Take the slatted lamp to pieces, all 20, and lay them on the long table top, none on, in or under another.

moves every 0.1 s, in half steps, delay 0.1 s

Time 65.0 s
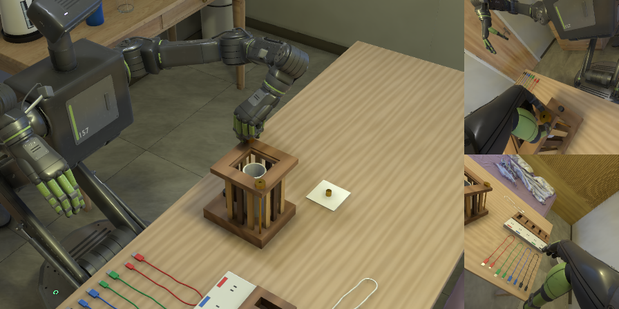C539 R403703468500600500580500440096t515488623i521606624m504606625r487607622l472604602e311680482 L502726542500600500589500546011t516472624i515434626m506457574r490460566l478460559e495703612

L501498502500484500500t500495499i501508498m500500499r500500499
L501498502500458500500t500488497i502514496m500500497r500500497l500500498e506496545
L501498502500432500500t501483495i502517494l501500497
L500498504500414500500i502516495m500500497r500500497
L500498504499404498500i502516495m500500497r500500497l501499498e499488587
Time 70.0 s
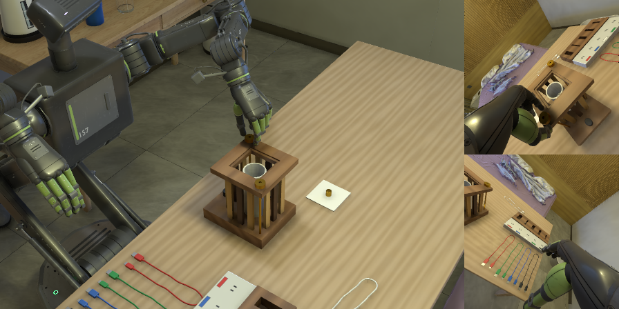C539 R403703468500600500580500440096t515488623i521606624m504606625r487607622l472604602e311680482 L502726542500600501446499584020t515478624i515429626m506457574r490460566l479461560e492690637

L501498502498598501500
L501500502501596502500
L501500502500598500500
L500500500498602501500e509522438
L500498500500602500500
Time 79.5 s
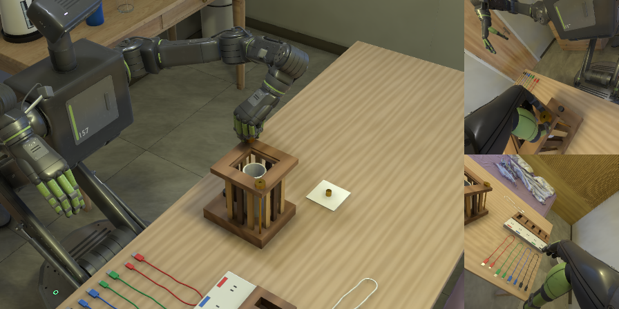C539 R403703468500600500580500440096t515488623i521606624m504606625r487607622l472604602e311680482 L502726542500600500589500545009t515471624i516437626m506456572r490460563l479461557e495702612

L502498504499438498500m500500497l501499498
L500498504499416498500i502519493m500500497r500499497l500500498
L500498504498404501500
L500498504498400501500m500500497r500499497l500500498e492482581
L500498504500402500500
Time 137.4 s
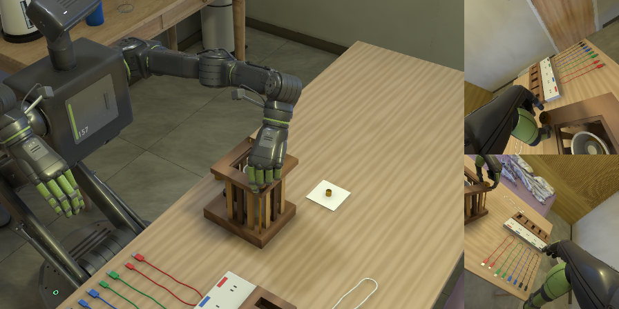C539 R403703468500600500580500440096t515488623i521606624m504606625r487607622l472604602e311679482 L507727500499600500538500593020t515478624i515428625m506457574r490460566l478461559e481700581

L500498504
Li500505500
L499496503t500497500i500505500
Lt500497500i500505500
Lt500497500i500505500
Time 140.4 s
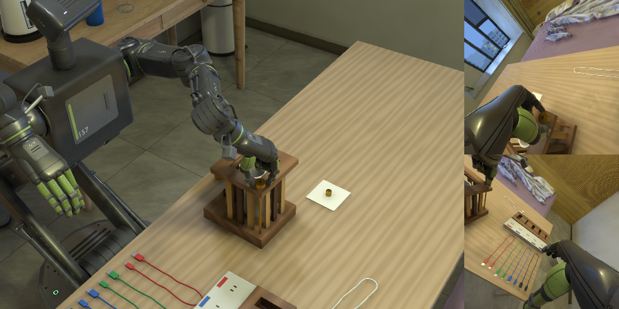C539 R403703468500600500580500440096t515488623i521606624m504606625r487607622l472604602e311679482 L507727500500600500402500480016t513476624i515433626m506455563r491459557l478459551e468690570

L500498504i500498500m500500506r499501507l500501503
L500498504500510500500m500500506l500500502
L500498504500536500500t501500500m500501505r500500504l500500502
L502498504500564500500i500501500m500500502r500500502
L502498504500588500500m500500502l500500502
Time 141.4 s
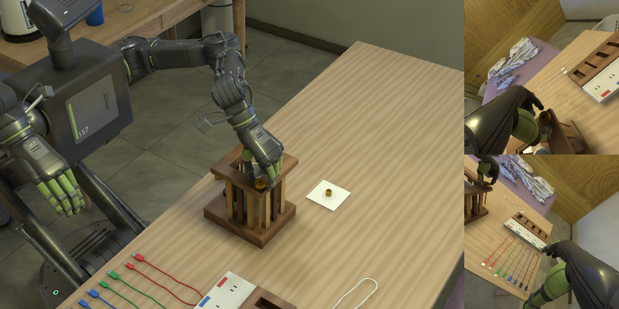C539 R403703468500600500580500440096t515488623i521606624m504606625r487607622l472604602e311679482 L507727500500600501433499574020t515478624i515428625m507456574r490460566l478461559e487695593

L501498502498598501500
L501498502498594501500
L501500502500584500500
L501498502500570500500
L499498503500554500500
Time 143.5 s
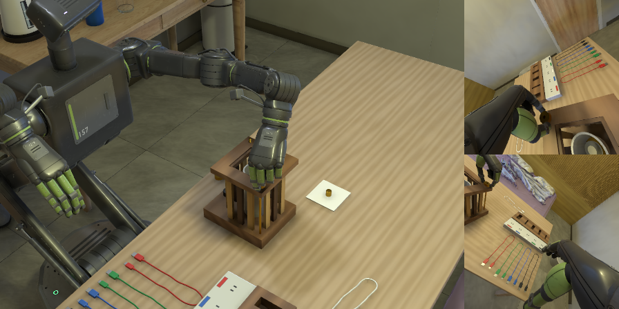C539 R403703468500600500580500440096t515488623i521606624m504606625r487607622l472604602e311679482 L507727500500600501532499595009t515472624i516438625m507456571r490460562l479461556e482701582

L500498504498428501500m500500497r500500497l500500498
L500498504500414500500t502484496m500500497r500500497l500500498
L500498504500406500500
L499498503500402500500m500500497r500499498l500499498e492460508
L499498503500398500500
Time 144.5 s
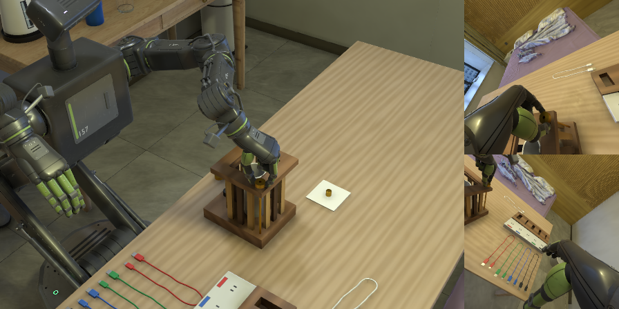C539 R403703468500600500580500440096t515488623i521606624m504606625r487607622l472604602e311679482 L507727500500600500402500517010t514471624i515438626m507455563r490459557l478459551e480690583

L498498501500436500500t502491498i501509498
L498498501500468500500t501499500i500501500
Lt501502500i500498500
Lt502504500i500496500
Lt502507499i500492499m500500502r500500502l500501501
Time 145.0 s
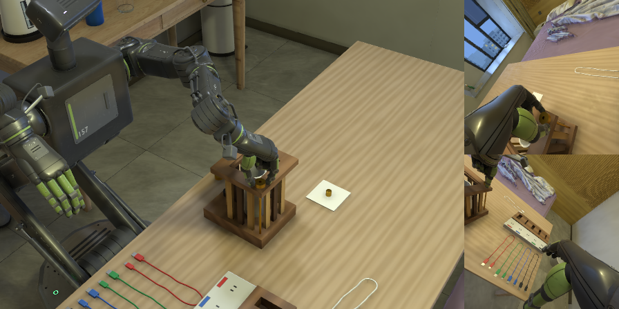C539 R403703468500600500580500440096t515488623i521606624m504606625r487607622l472604602e311679482 L507726500500600500402500479013t512474625i515436626m507455562r490459556l478459551e468691570

Lt502506500m500502506r500500504l500501503
Lt501502500m499500507r500501503
Lm499500506r500501506l501501506
L500498504500514500500m500500506l501501504
L500498504500542500500m500500502r500500504l500500503
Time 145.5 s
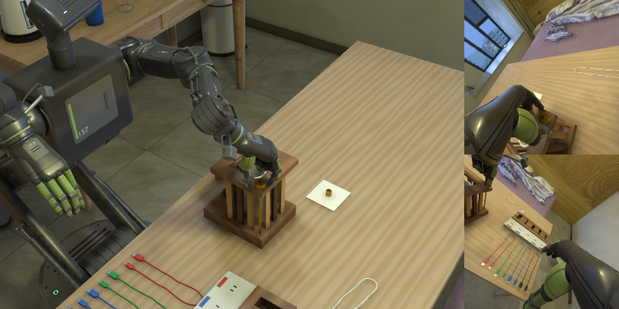C539 R403703468500600500580500440096t515488623i521606624m504606625r487607622l472604602e311679482 L507727500500600500402500480021t515478624i515428625m506456570r490460562l479461556e468691570

L500498504500570500500m500500502r500500502l500500502e559488569
L500498504500592500500m500500502r500500502
L500498504500604500500m500500502
L499496503499608503500
L498496501499608503500e540530555
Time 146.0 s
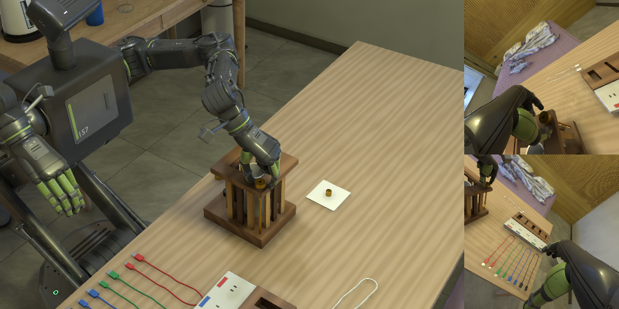C539 R403703468500600500580500440096t515488623i521606624m504606625r487607622l472604602e311679482 L507727500500600501415500553021t515478624i515428625m506456574r490460566l479461559e482691588

L501498502498606501500
L501498502498600501500
L501498502498596501500
L501498502498592501500
L501498502498582501500
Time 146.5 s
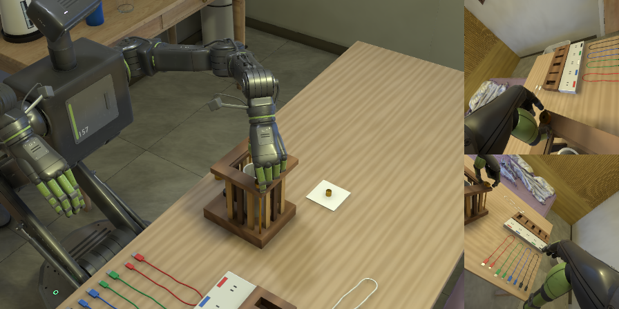C539 R403703468500600500580500440096t515488623i521606624m504606625r487607622l472604602e311680482 L507726500500600501494499600021t515478624i515428625m506456574r490460566l479461559e489700594

L501498502500568500500
L499498503500550500500
L497498503
L498498505499506498500
L502498506
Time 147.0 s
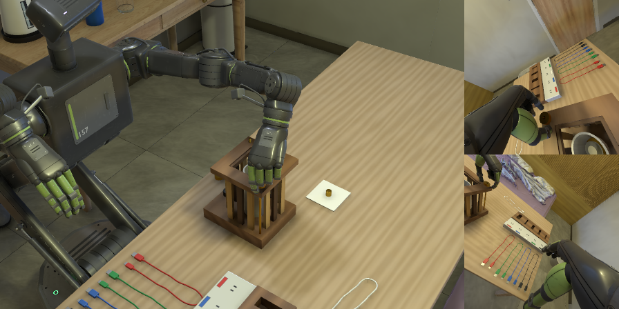C539 R403703468500600500580500440096t515488623i521606624m504606625r487607622l472604602e311680482 L506727500500600500537500593021t515478624i515428625m506456574r490460566l479461559e481700581

Lt500495500i500504500
hold
Lt500495500i500504500
Lt500496500i500504500
Lt500496500i500504500
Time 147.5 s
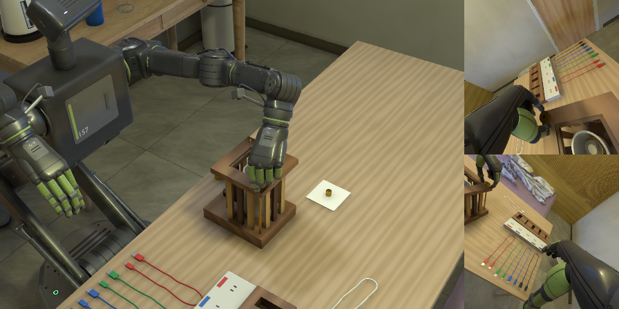C539 R403703468500600500580500440096t515488623i521606624m504606625r487607622l472604602e311679482 L507727500500600500538500593014t515473624i515432625m506456574r490460566l479461559e481700581

Lt500501500i500504500
Li500502500
Lt500495499i500504499r500500499
Lt501491498i501506498m500500497r500500497l500500498
Ll501500497
L499496503500486500500m500500497r500500497
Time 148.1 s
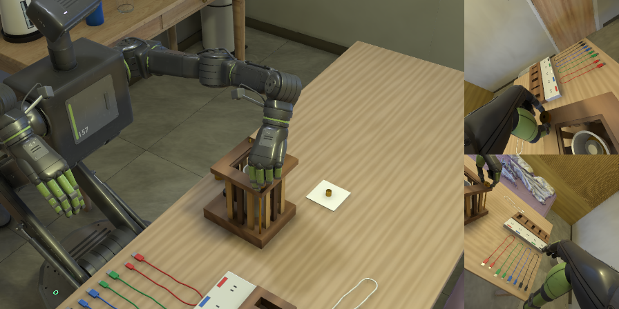C539 R403703468500600500580500440096t515488623i521606624m504606625r487607622l472604602e311679482 L507727500500600500538500593011t515472624i515435625m506456573r490460565l479461559e481700581

L499496503500462500500i501506499m500500497r500500497l501499498e532504545
L497496503498444501500t501492499m500500497l500500498
L497498503498426501500m500500497r500500497l500500498
L497498503500412500500i500506498m500500497l500500498
L496498502500408500500t503490498i500508498m500500497r500499497l500499498
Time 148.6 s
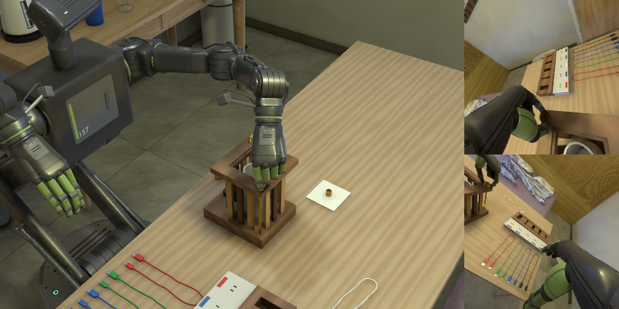C539 R403703468500600500580500440096t515488623i521606624m504606625r487607622l472604602e311680482 L507727500500600500499500600010t513471625i516436625m507456568r490460561l479460555e488701593

L498498501498406501500t504489497i501509497m500500497l500499498e490460502
L498498501498400501500t504487496i501511497m500500497r500499498l500499498
L498498501500396500500t505485496i502512497m500499498r500499498
L497498499500390500500t505484495i502513496l500499499
L499498498500390500500m500499499r500499499e436478414
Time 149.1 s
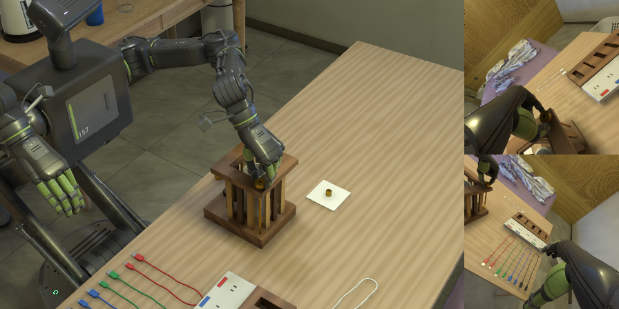C539 R403703468500600500580500440096t515488623i521606624m504606625r487607622l472604602e311680482 L507727501500600500421500561010t513471624i515437625m507456563r490459557l478459552e485692592

L499496498500398500500r500499499
L499496498502414499500i502512496
L500498500502438499500
L500498500500470500500
hold
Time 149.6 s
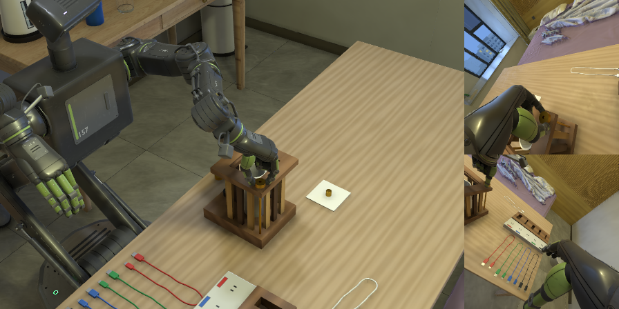C539 R402703468500600500580500440096t515488623i521606624m504606625r487607622l472604602e311680482 L507726500500600500402500483010t512471624i515437625m507455563r490458556l478458551e468691571

hold
Lt507484495r500499500
L501498502500500500500
hold
L501498502
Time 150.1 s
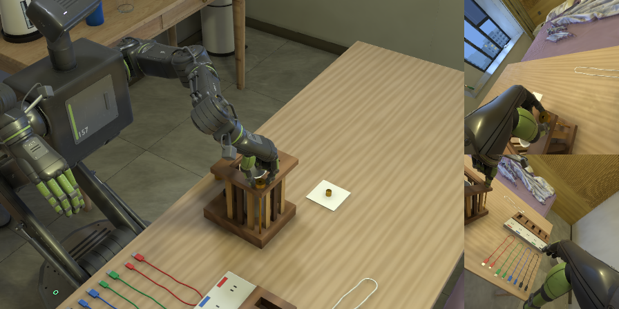C539 R403703468500600500580500440096t515488623i521606624m504606625r487607622l472604602e311679482 L507726500500600500402500479010t513471624i515437625m507455563r490457556l478458551e468691570

hold
Lt504490498i501507498
Lt500498500i500501500
Lt500502500i500498500
Lt500503500i500496500
Lt501505500i500494500m500500502r500501501l500501501
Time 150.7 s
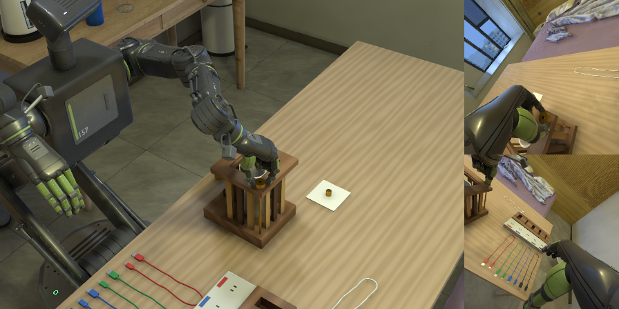C539 R403703468500600500580500440096t515488623i521606624m504606625r487607622l472604602e311679482 L507726500501600500402501479013t512473624i515435625m507455563r490457556l478458551e468691570

Lt502505500m500501505r500500503l500500503
Lt502503500m500501506r500501504l500501503
Li500498500m500500506r500501503l501503504
L499498503500510500500m500500506r500503504l501502505
L499498503501538502500m500501505r500502504l500500503e541502537
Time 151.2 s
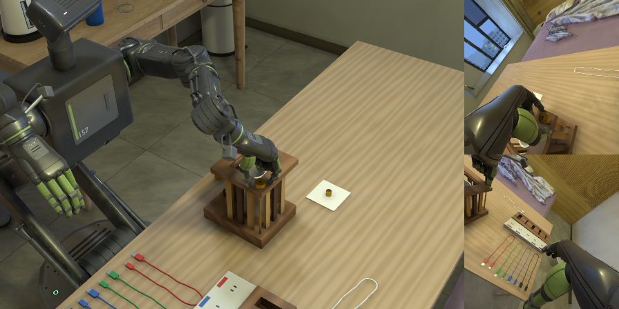C539 R403703468500600500580500440096t515488623i521606624m504606625r487607622l472604602e311679482 L507727500500600500402500480020t515478624i515429625m507456570r490458560l479461555e468691570

L500498504500568500500r500502503l500499503
L502496504498590501500r500500502l500500502
L500498504499602503500r500500502
L497498503500608500500
L499498503500608500500
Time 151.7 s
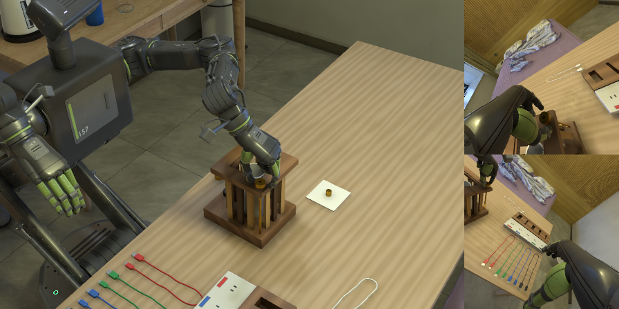C539 R403703468500600500580500440096t515488623i521606624m504606625r487607622l472604602e311679482 L507726500500600501414499552020t515478624i515429625m507457574r490460565l478461559e483693587

L499498503498604501500e526532537
L501498502498602501500
L501496502498598501500
L500496500499596503500
L498500501498586501500
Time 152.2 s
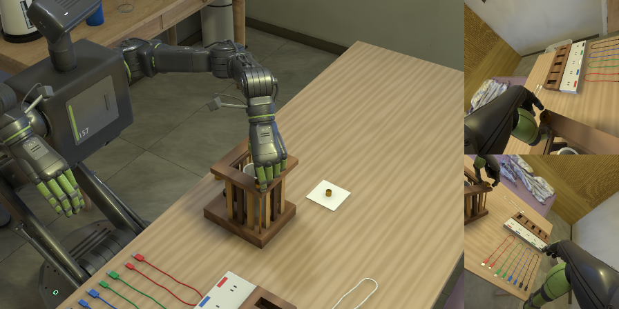C539 R403703468500600500580500440096t515488623i521606624m504606625r487607622l472604602e311680483 L507726500500600501492499600020t515478624i515429625m507457574r490460565l478461560e489701594

L499500503498572501500
L500500504500550500500
L497498503499524498500
hold
hold
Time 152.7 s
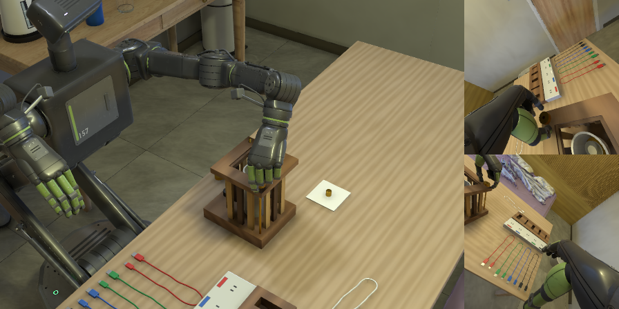C539 R403703468500600500580500440096t515488623i521606624m504606625r487607622l472604602e311680483 L506726500500600500538500593020t515478624i515429625m507457574r490460565l478461560e481701581

L502498504t500495500i500503500
hold
Li500503500
Lt500496500i500503500
Lt500496500i500503500
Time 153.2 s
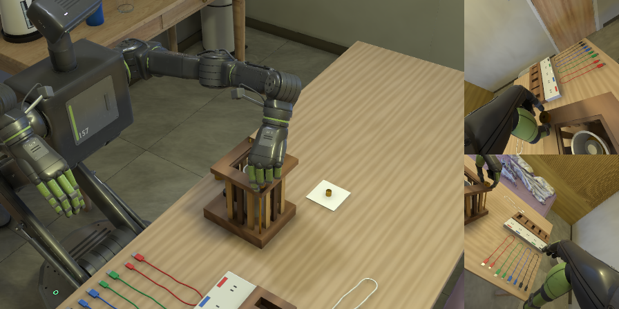C539 R403703468500600500580500440096t515488623i521606624m504606625r487607622l472604602e311680483 L507726500500600500538500593014t515473624i515431625m507457574r490460565l478461560e481701581

Lt500496500i500503500
Lt500501500i500503500
Li500503501
Lt500499500i500499500
Lt501492499i501504499r500499500
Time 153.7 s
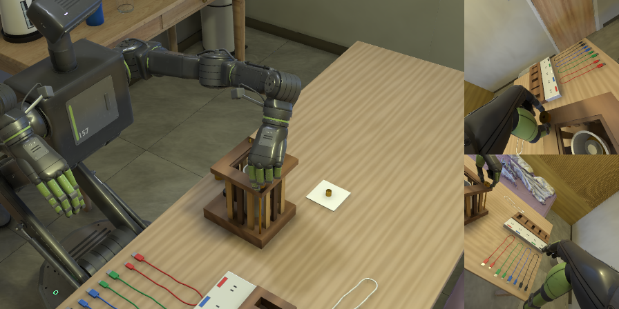C539 R403703468500600500580500440096t515488623i521606624m504606625r487607622l472604602e311680483 L507726500500600500538500593012t515473625i515435626m507457574r490460565l478461560e481701581

Lt501486497i501510497m500500497r500499498l501500497
Lt502483495i502514496r500500497
L499498503500486500500m500500497r500500497
L501496502500462500500t502484495i502515495m500500497r500500497l501500497e532506545
L499496503500444500500m500500497r500500497
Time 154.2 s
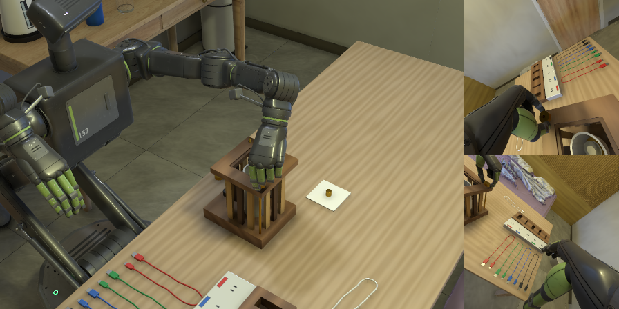C539 R403703468500600500580500440096t515488623i521606624m504606625r487607622l472604602e311680483 L507726500501600500530499595008t515470624i516436625m507457570r490460562l479461557e483702583

L499498503498426501500m500500497
L499498503498412501500i502514496m500500497r500500497l500500498
L499496503500406500500
L498498501500400500500m500500497r499499497l500499498
L498498501498396501500e478458479
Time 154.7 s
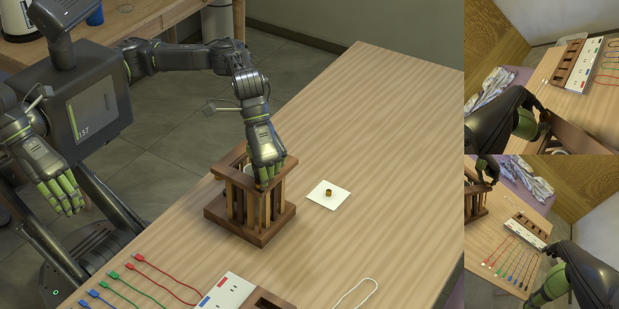C539 R403703468500600500580500440096t515488623i521606624m504606625r487607622l472604602e311680483 L507726500500600501457499590008t515470624i516436625m507457566r491460558l479461553e489700595

L498498501498392501500
L500498500500390500500m500499498r500499499l500499499
L500498500500390500500
L501498502500402500500
L501498502500416500500i502513496r500499499e425498416
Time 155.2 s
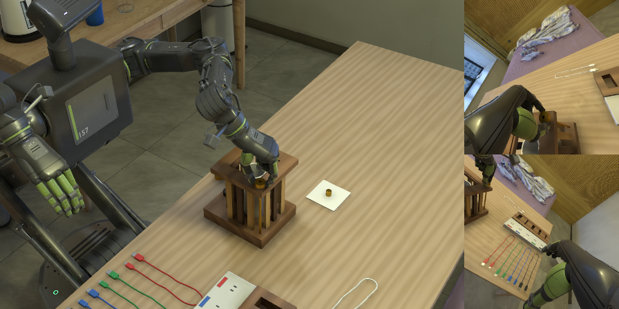C539 R402703468500600500580500440096t515488623i521606624m504606625r487607622l472604602e311680483 L507726500500600500401500514009t513470624i516437625m507456563r490459557l478459551e479692582

L501498502501442502500t502492498i500506498r500499500
L501498502500474500500t501500500i500499500r500501500
Lt501502500i500498500r500501500
L500498504501498502500t501504500i500496500
Lt502506500i500493500m500501504r500501502l500501502
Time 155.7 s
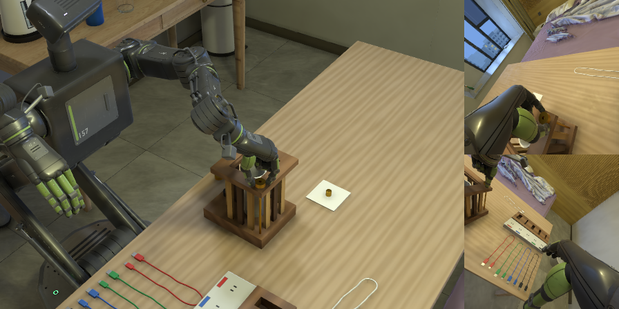C539 R403703468500600500580500440096t515488623i521606624m504606625r487607622l472604602e311680483 L507726500501600500402501480013t512473624i516435625m507456563r490459556l478459551e468692570

Lt503506500i500495500m500501507r500501506l500501503
Lt502503500i500497500m500502507r500501505
Lt501500500m499500506l501501505
L499498503500520500500m499499505r500500502
L499498503500548500500r500500502l500501504
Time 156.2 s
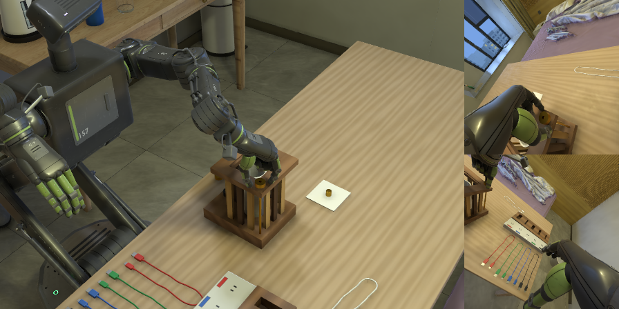C539 R403703468500600500580500440096t515488623i521606624m504606625r487607622l472604602e311680483 L507726500500600500402500481020t515478624i515429625m506457571r490460562l479461556e467692570

L502498504500574500500r500500502l500500502
L500498504500596500500m500500501r500500502l500500502e572500585
L500498504498606501500
L499498503499610503500r500500502
L499500503501606502500r500499501
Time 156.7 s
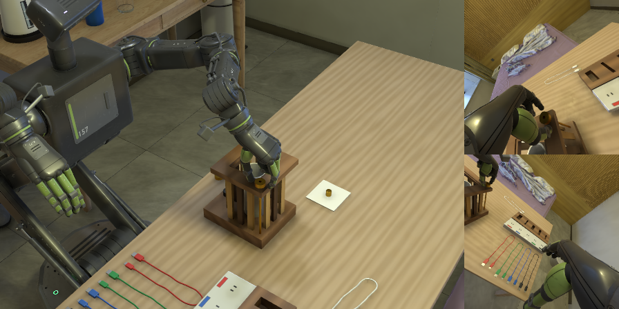C539 R403703468500600500580500440096t515488623i521606624m504606625r487607622l472604602e311679482 L507726500500600501418500557020t515478624i515429625m506457574r490460565l479461560e483692588

L499498503498602501500e523534530
L501498502498600501500
L501496502498596501500
L499498503498592501500
L501500502498580501500
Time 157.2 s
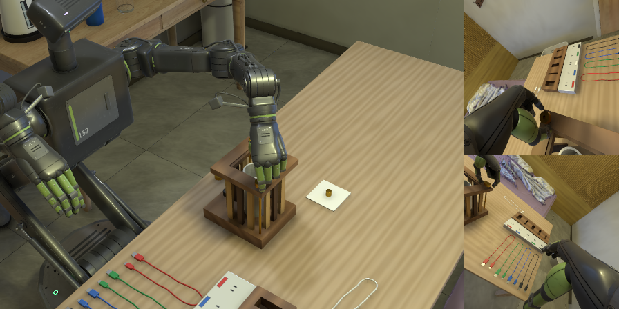C539 R403703468500600500580500440096t515488623i521606624m504606625r487607622l472604602e311680483 L507726500500600500497500600020t515478624i515429625m506457574r490460566l479461560e488701593

L501498502500566500500
L499498503500542500500
L497498503500518500500
hold
Lt500497500i499501500
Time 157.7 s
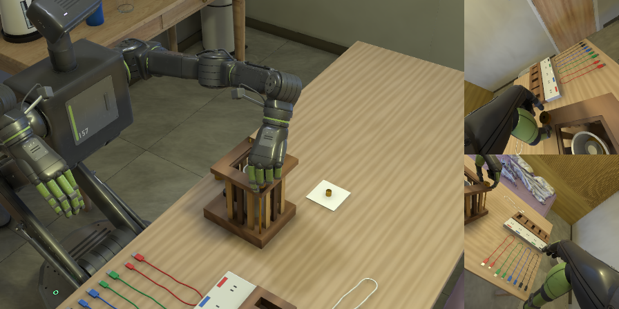C539 R403703468500600500580500440096t515488623i521606624m504606625r487607622l472604602e311680483 L507726500500600500537500593020t515478624i515429625m506457574r490459566l479461560e481701581

Lt500495500i499504500
Li500504500
Lt500495500i500504500
Lt500496500i500504500
Lt500501500i500504500
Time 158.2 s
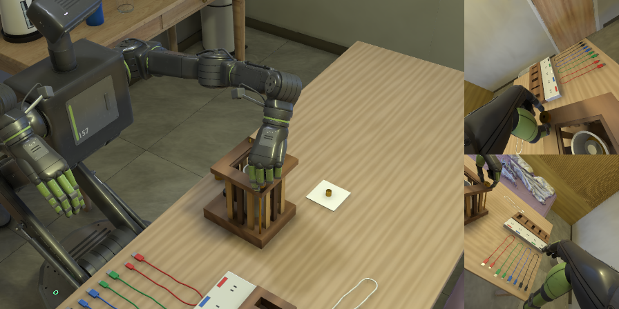C539 R403703468500600500580500440096t515488623i521606624m504606625r487607622l472604602e311680483 L507726500500600500537500593013t515473625i515433625m506457574r490459566l479461560e481701581

Lt500501500i500505500
Lt500497499i500502499
Lt501490498i501507498m500500499r500500499l500500498
Lt501489498i501507498m500500497r500500497l501500497
Lt501490498i501508498
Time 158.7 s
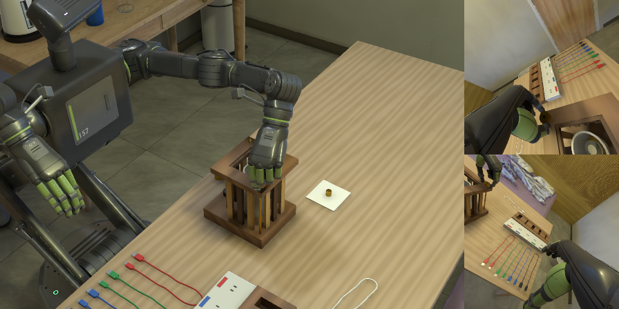C539 R403703468500600500580500440096t515488623i521606624m504606625r487607622l472604602e311680483 L507726500500600500537500593011t515472624i515435625m506456574r490459565l479461559e481701581

L499496503500482500500m500500497r500500497l501499497
L499496503500458500500m500500497r499500497e537508554
L500498504499440498500m500500497l500500498
L499498503498422501500t502490498m500500497r500500497l500500498
L499498503498410501500t502489497i501509497m500500497l500500498
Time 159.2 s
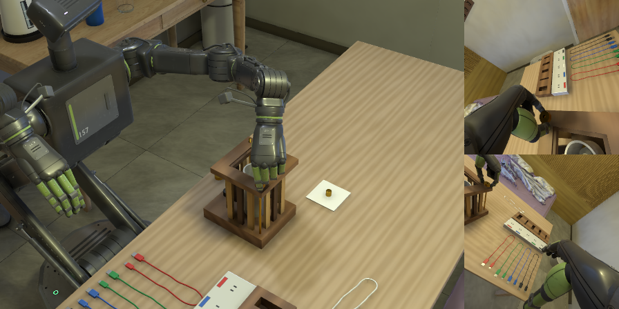C539 R403703468500600500580500440096t515488623i521606624m504606625r487607622l472604602e311680482 L507726500501600501504499600010t514471624i515436625m506456569r490460561l479460555e487702590

L499496503500404500500t503488497i502510497m500500497r500499497l500499498
L498498501500402500500t503486496i502512496m500500497l500499498e488460496
L498498501498398501500t504484495i502514496m500500497r500499498
L498498501498392501500m500499498r500499498l500499499
L498498501500390500500i502513496l500499499e447470429
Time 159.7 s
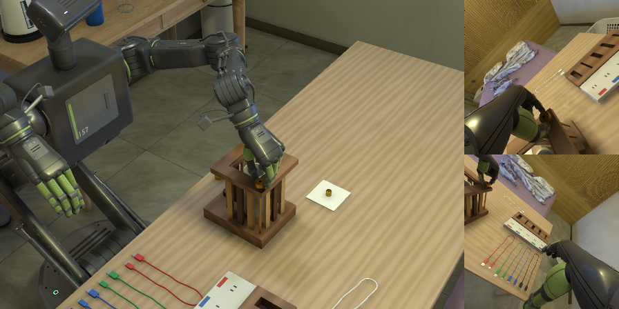C539 R403703468500600500580500440096t515488623i521606624m504606625r487607622l472604602e311680482 L507726500500600500423500564009t513471624i516437625m506456564r490459557l479459552e487694593

L500498500502392499500m500499499r499499499
L500496500500402500500
L500496500500420500500
L498498501500448500500t507484495i501512496r500499500
L499498503
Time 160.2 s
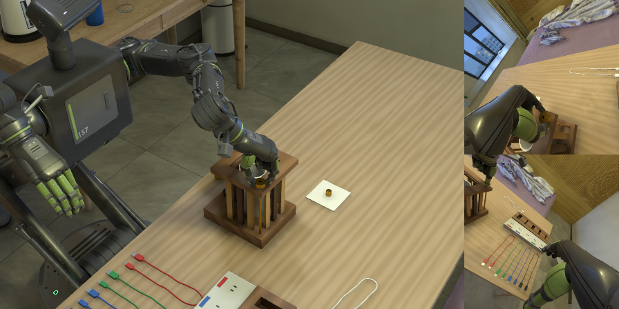C539 R403703468500600500580500440096t515488623i521606624m504606625r487607622l472604602e311679482 L507726500500600500401500484010t511471624i516437625m506455563r490458556l478458551e471691573

hold
hold
L499498503500500500500
hold
L501498502
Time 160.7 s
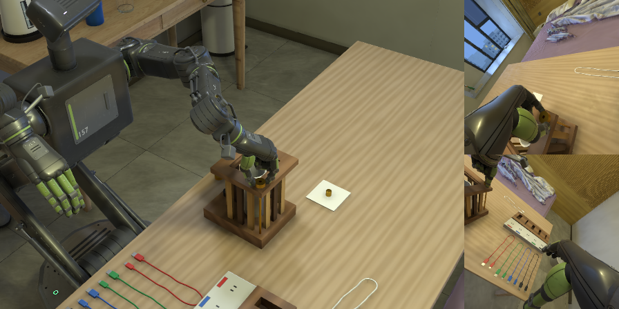C539 R403703468500600500580500440096t515488623i521606624m504606625r487607622l472604602e311679482 L507726500501600500402501480010t514471624i515437625m506455563r490457556l478458551e468692570

hold
Lt506485496i502511497
Lt503493499i501505499
Lt500501500i500499500
Lt500502500i500498500
Lt500504500i500496500
Li500496500
Lt500503500
